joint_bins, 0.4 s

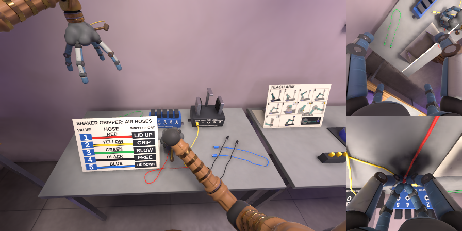R joints 25 19 -64 112 -7 -95 -3, 679 -18 29, 57 -3 -82, 62 67 41, 8, tips 0 -17 177, 16 4 177, 1 10 174, -12 -1 174. L joints 46 106 -78 76 -77 105 -57, 765 337 476, 0 0 -100, 0 -100 0, 195, tips 0 110 179, 110 0 179, 0 -110 179, -110 0 179. Torso joints 333. Base. Camera 119 -1 782, 72 -3 -70, -4 -100 0

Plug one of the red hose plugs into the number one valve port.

133 127 130 132 137 134 120 0 128 128 128 128 128 128 128 128 128 128 128 128 128 128 128 128 128 128 128 255 128 128 128 128 128 128 128 128 128 128 128 128 128 128 128 128
